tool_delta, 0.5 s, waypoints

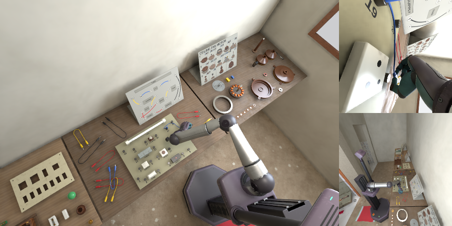R 277 1302 443, 74 67 5, -6 0 100, 2, tips 17 32 107, 19 55 108, 6 44 67, -10 41 60, -22 40 54. Base. Camera 1323, 8 91 40, 100 -9 0

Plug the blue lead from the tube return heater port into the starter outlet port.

R492500493500500500498t500505498i501493496m500500498r500501498l500500499
